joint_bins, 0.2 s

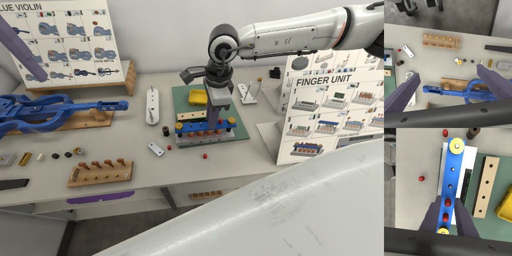R joints 104 49 -108 112 -85 79 -15, 423 -213 106, 0 0 -100, 97 -25 0, 29. L joints 112 36 -81 80 -75 115 -131, 483 219 346, 0 0 -100, 0 100 0, 128. Torso joints 398. Base. Head -22 53. Camera 139 -28 508, 56 -22 -80, -37 -93 0

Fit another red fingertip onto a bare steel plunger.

128 128 128 128 128 128 128 61 128 128 128 128 128 128 128 255 128 128 128 128 128 128
